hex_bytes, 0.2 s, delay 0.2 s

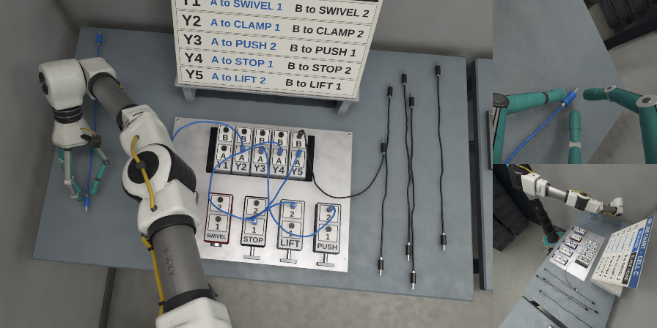R -402 1039 192, -4 73 -68, -89 -34 -31, 25, tips 0 -19 199, 16 10 199, -16 9 199. Base. Camera 1083, -1 97 24, 100 1 0

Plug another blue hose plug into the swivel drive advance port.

800800800800800800DB4800800800800800800800800800800800800
